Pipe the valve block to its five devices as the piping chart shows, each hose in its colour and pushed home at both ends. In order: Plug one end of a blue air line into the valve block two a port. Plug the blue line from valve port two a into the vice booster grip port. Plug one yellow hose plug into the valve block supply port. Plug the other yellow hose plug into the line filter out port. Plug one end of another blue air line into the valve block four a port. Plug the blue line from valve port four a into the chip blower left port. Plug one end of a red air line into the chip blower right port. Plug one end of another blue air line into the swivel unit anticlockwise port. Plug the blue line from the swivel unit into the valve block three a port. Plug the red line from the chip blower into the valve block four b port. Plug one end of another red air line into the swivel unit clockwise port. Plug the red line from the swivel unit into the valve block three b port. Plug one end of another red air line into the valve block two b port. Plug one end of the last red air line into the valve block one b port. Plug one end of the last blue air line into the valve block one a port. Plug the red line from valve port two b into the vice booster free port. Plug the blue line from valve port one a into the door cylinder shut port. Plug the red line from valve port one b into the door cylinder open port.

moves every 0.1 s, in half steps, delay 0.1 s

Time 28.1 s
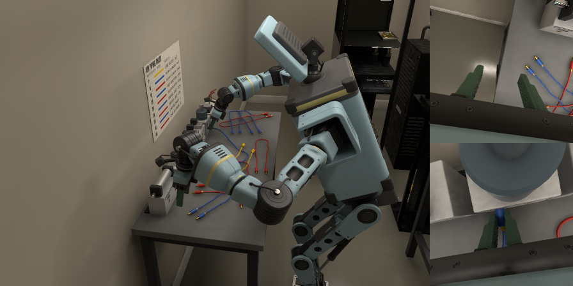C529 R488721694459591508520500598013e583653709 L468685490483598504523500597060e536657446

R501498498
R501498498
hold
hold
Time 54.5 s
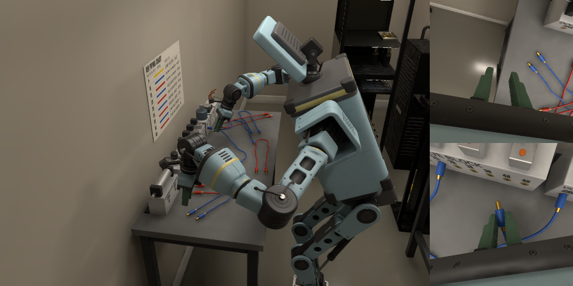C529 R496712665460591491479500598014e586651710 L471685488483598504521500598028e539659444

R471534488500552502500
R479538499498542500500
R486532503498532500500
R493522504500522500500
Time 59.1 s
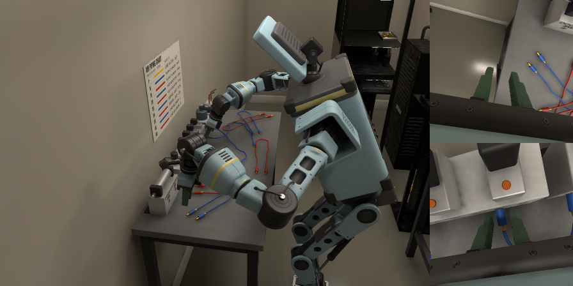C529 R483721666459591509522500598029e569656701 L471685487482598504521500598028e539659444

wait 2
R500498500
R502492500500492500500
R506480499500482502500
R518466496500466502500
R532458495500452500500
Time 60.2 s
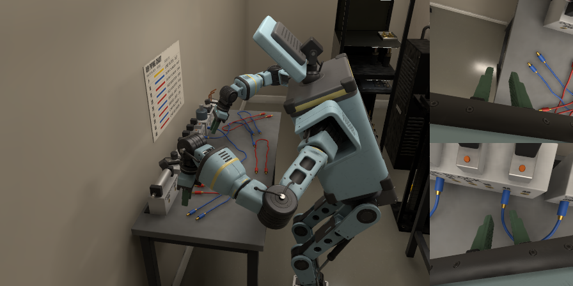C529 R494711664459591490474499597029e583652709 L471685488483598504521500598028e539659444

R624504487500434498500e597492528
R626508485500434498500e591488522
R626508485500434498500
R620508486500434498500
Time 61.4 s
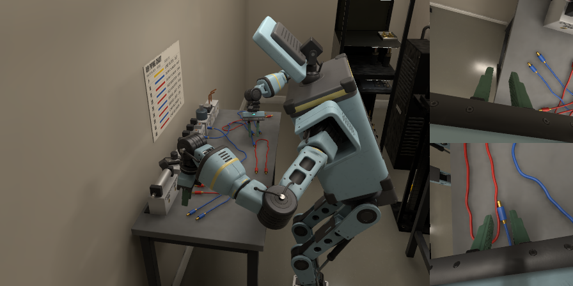C529 R546719659500590457400500499029e613650716 L471685488483598504521500598028e539659444

hold
hold
R500500510502500500492
R499500523
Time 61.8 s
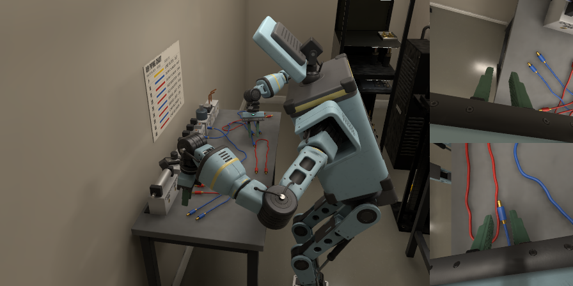C529 R546719659501590457400500498029e612650716 L471685488483598504521500598028e539659444

R496500536500498500500
R496500542500496500500
R496500536
R496506528
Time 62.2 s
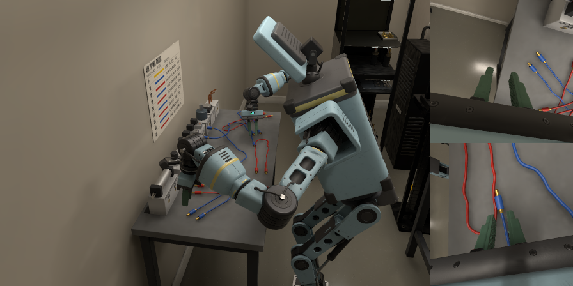C529 R545719665502591458400501496021e614649716 L471685488483598504521500598028e539659444

R499532515
R501556504
R500548500
R496524501500500500503
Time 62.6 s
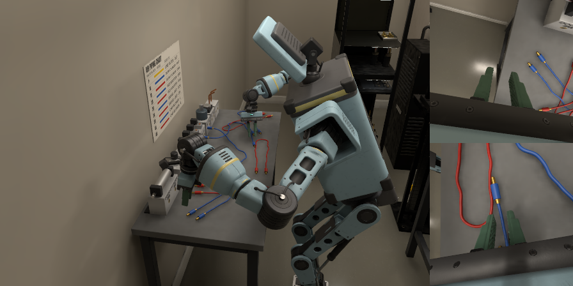C529 R545726669502591458400501496021e613651716 L471685487483598504521500598028e539659444

R490508500e485498499
R479502499
R471500499
R475502498
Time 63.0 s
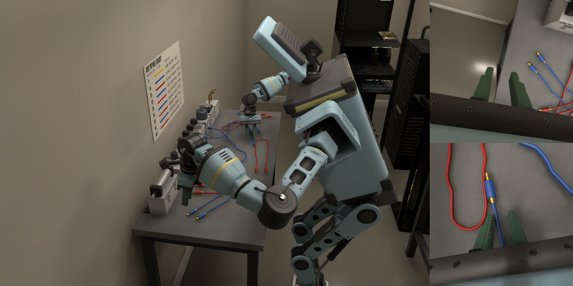C529 R543729669502590457400501496024e610652716 L471685487482598504521500598028e539659444

R491500498
R509500496
R512500489
R506500482
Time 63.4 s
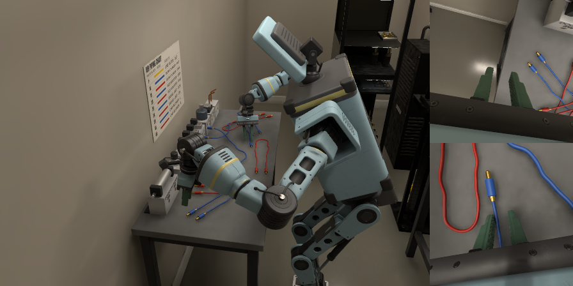C529 R541729668503591458400501496024e608652716 L471685488483598504521500598028e539659444

R500500473
R500502467
R502502467
R502500467
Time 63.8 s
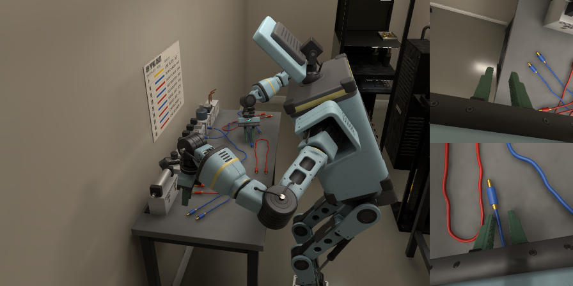C529 R541729663502591458400501496024e607653715 L471685488483598504521500598028e539659444

R499500471
R499500478
R501500487
hold
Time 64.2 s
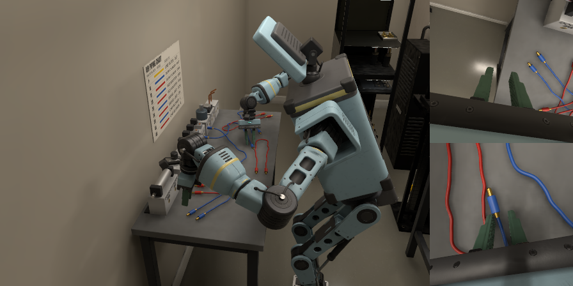C529 R542729657502591458400501496024e604654715 L471685488483598504521500598028e539659444

hold
hold
hold
R502500501502486501500
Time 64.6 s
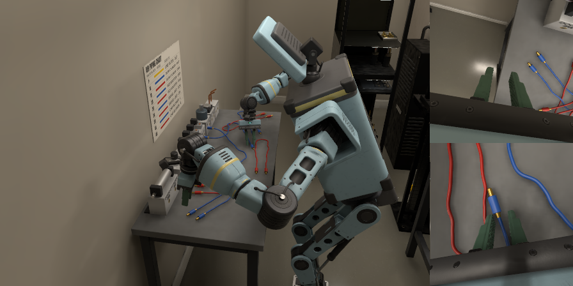C529 R542729656502591458400501496024e604654715 L471685488483598504521500598028e539659444

R504500501504476501500
R503498495502482501500
R501500487
R504500481
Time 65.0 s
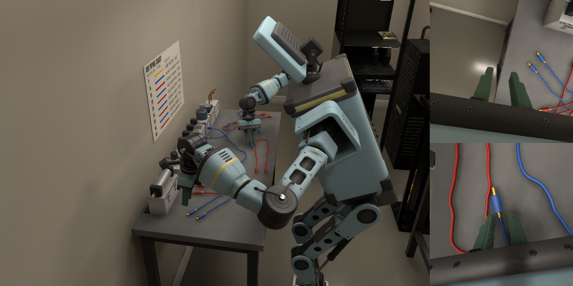C529 R542729656506591460401500485024e603654715 L471685488483598504521500598028e539659444

R505500476
R503500477
R502500481
hold
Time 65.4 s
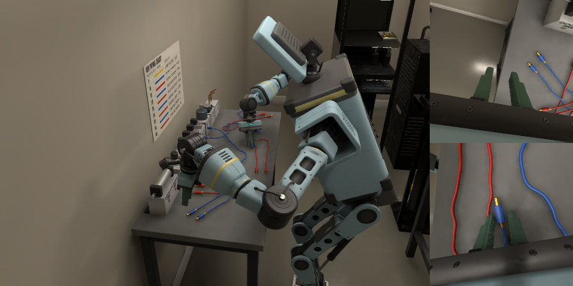C529 R543729652506591460401500484024e601655714 L471685488483598504521500598028e539659444

hold
hold
R502504500498500499477
R504506499497500497500e496496499
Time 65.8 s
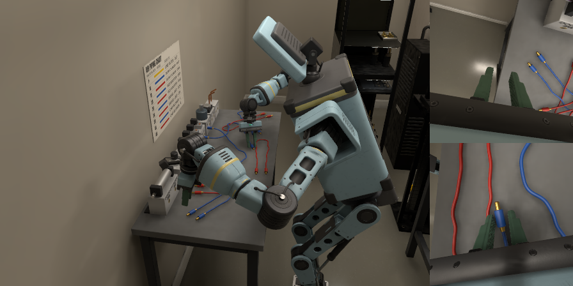C529 R543729650506591460401500484024e600655714 L471685488483598504521500598028e539659444

hold
R504504499
hold
hold
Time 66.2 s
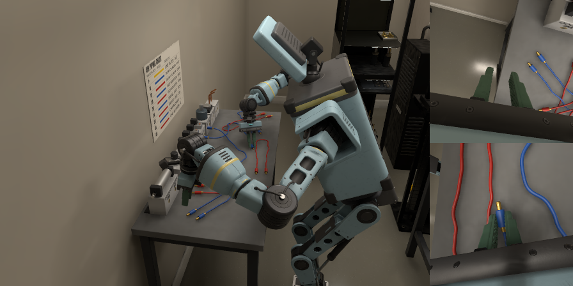C529 R543729650507591459401501484013e600654714 L471685487483598504521500598028e539659444

R504496499500504500500
R504484499500512500500
R500462498500522500500
R498446500500530500500
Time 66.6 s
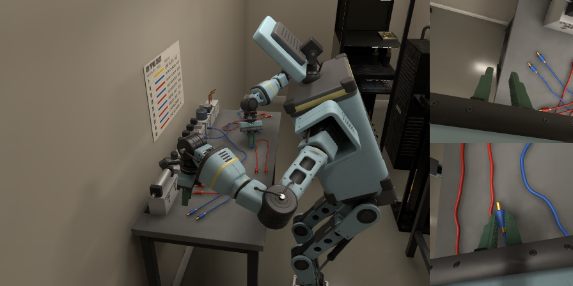C529 R544728650506591458401501489013e602654715 L471685488483598504521500598028e539659444

R496438507500538500500
R494436518498542500500
R486446538498542500500
R481462558500540500500
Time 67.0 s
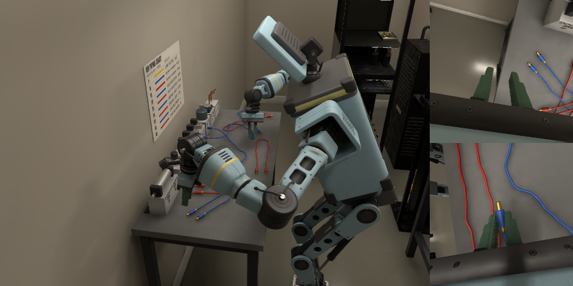C529 R543715652494591458401501515014e610649716 L471685487483598504521500598028e539659444

R474480580500538500500
R467490596500538500500
R467496602500536500500
R467496602502536500500
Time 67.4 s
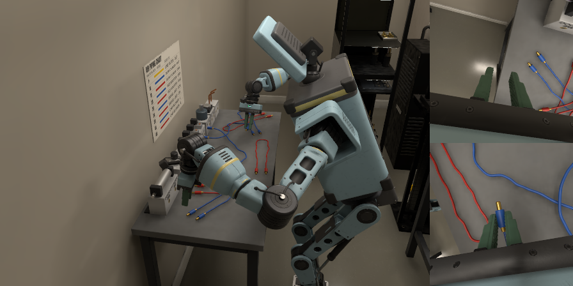C529 R538710668482591461410501543014e619647716 L471685487483598504521500598028e539659444

R467496604502536500500
R467496604502536500500
R467496602502536500500
R467496602502538500500
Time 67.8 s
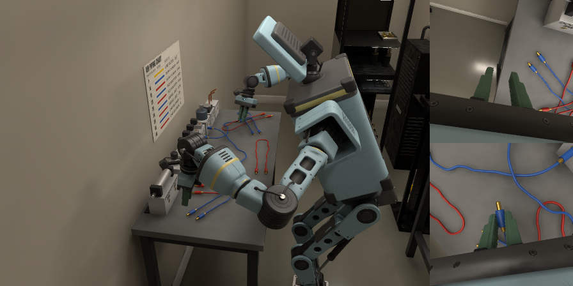C529 R530709691473591468425501566014e621646716 L471685487483598504521500598028e539659444

R467496602500538502500
R467494604500536502500e484496502
R467496602502536500500e473496500
R465494603502536500500
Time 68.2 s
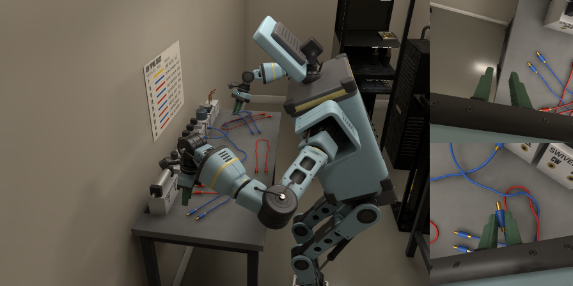C529 R523708713466591476446501584014e618646716 L471685488483598504521500598028e539659444

R467498602502538500500
R468500598502538500500
R469506585502538500500
R471518568502540500500
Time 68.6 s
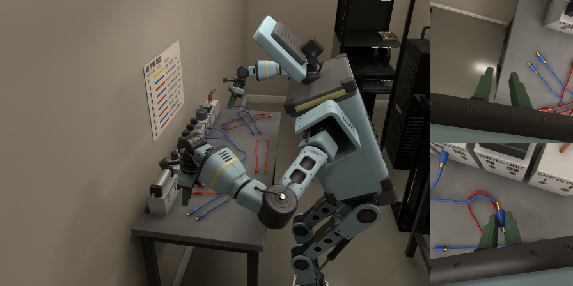C529 R516707735461591487471501596014e610647716 L471685488483598504521500598028e539659444

R474534547502542501500
R477546526502542501500
R480548513500540500500e478506495
R483544506500534500500
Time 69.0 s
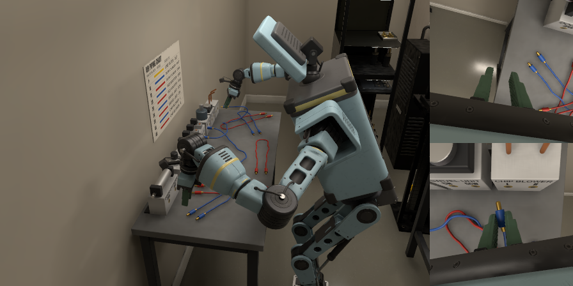C529 R510714746459591500501500600014e603649715 L471685488483598504521500598028e539659444

R486530503500524500500
R494522499500514500500
R498510500
R500504500500502500500
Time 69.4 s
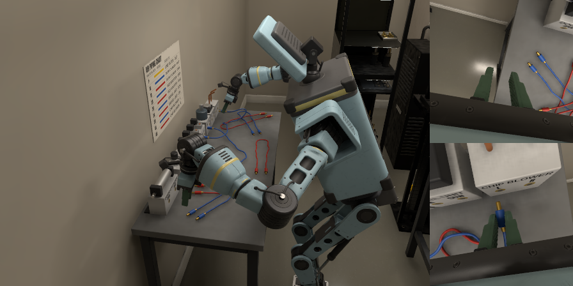C529 R508721747460591508520500598014e599650714 L471685487483598504521500598028e539659444

hold
hold
hold
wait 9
R495500505
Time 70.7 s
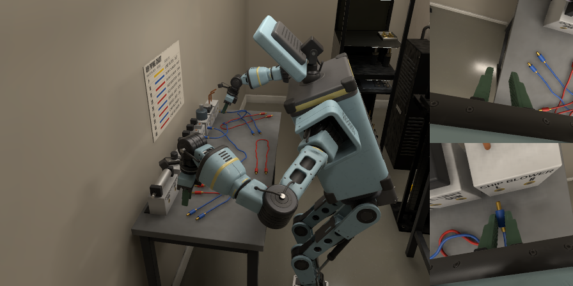C529 R508721747460591508521501598014e599651714 L471685488483598504521500598028e539659444

R490500511
R486502511501500498500
R488502509
R489500505
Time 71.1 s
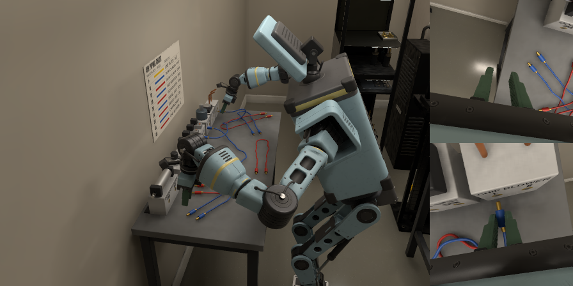C529 R506721749461592508521500598014e596651714 L471685488483598504521500598028e539659444

R488498503
R486500503
R484500504500500502500
R479500505501500504500
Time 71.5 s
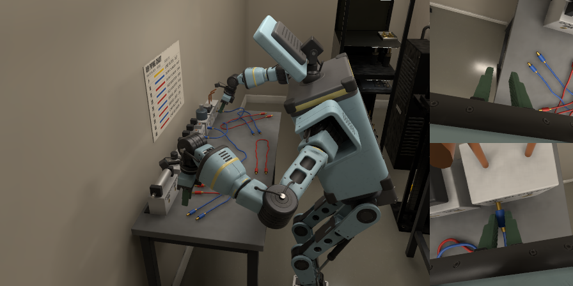C529 R503721749462592508521500598014e593652713 L471685488483598504521500598028e539659444

R473498506
R469498507501500506500
R467498508502502508500
R469498507
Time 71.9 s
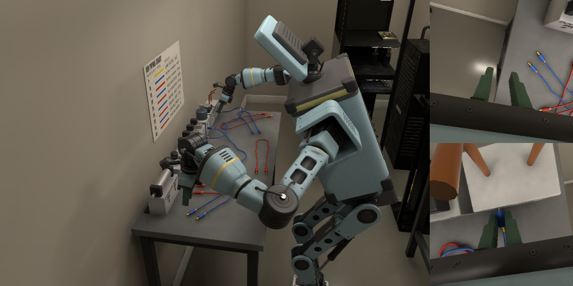C529 R500721750461592508521500598014e589653711 L472685487482598504521500598028e539659444

hold
hold
hold
R485498506503500505500
R495498503502500501500
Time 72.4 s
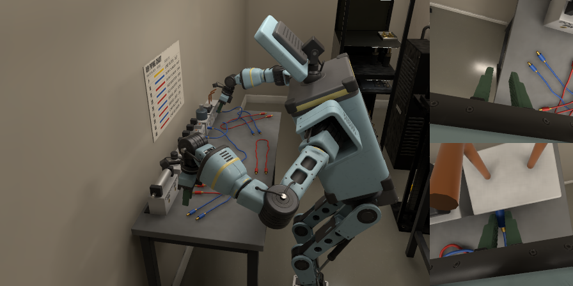C529 R500721750461592508521501598014e587653711 L472685487482598504521500598028e539659444

R498498500
R500498500
R500498500500500500500
R500498500500500500500
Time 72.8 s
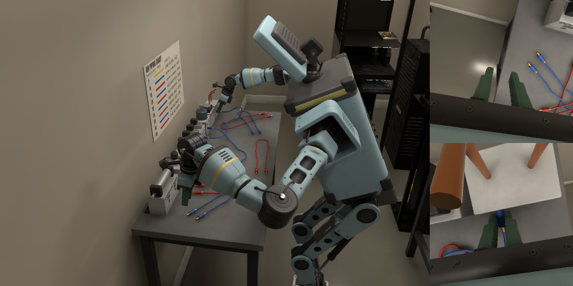C529 R500721750461592509521500598014e589653711 L471685487483598504521500598028e539659444

hold
hold
R502498500500500500515
hold
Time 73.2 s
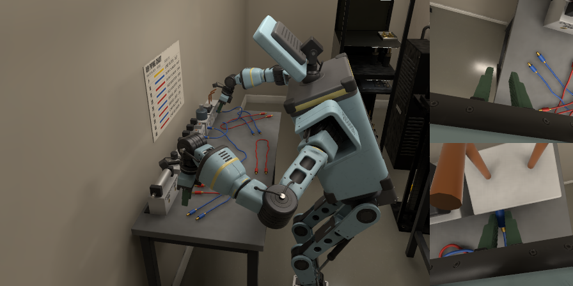C529 R500721750461592508521500598014e589653711 L471685488483598504521500598028e539659444

hold
hold
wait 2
R500500500500502500500
R502492500500508502500
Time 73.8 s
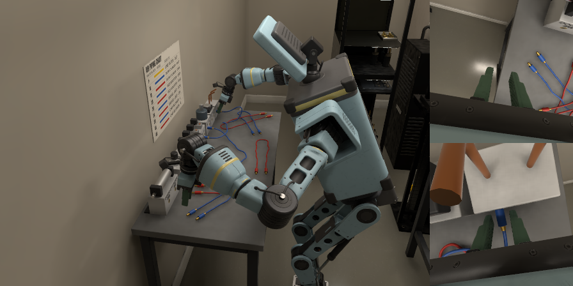C529 R501721750461592508521500598029e589653711 L471685488483598504521500598028e539659444

R506482501500516502500
R512470499500532500500
R520460497500546500500e527468512
R536460498500558500500
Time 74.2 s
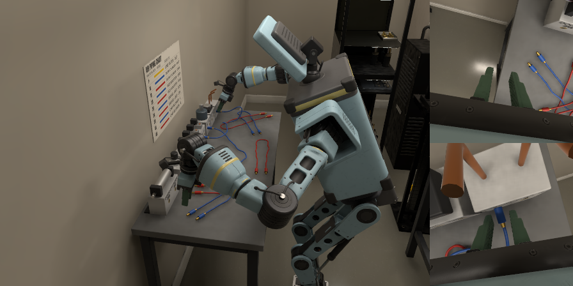C529 R502718750462592514534500594029e592651713 L471685488483598504521500598028e539659444

R551468500500568502500
R564480503500572502500
R575494505498572500500
R581502504498570500500
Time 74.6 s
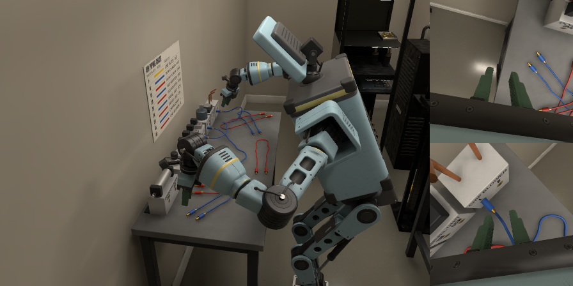C529 R512711750472591531573499568029e601646715 L471685488482598504521500598028e539659444

R583504503500570500500
R583504505500572500500
R583504505500572500500
R585504505500572500500
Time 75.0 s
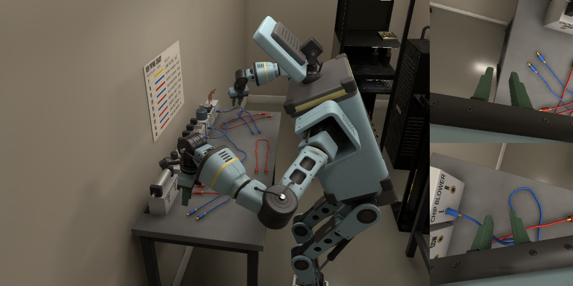C529 R530711751491591540598500522029e610646716 L471685487483598504521500598028e539659444

R585504503500570500500
R583504503500570500500
R583504505500572500500
R583506503500572498500
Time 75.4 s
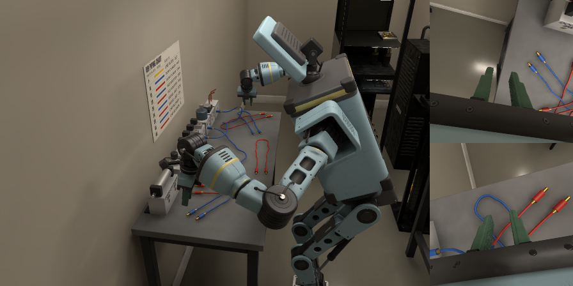C529 R548712752512591540595500470029e616646717 L471685488483598504521500598028e539659444

R579508504500572498500
R564512501500570500500
R548518501500568500500e494498501
R529524501500562500500e480500501
